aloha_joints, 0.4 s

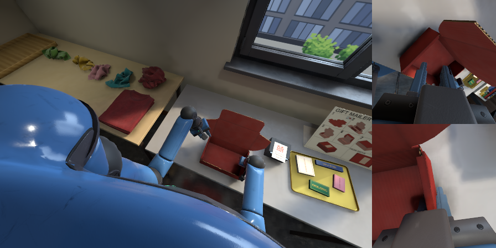R joints -6 -3 90 -2 -71 5, 475 -183 783, 28 0 -96, 1 -100 1, 13. L joints -6 3 112 23 -99 52, 474 88 950, 18 -41 -89, 59 -68 43, 30. Torso joints 750. Base. Camera 89 30 1662, 48 23 -85, 43 -90 0
[-0.102, 0.045, 1.947, 0.407, -1.736, 0.912, 0.32, -0.098, -0.045, 1.564, -0.034, -1.238, 0.089, 0.14, 0.750, 0.000, 0.000, 0.000]

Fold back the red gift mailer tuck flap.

[0.001, 0.123, 1.877, 0.605, -1.804, 1.065, 0.32, -0.098, -0.032, 1.522, -0.038, -1.217, 0.091, 0.00, 0.749, 0.000, 0.000, -0.001]
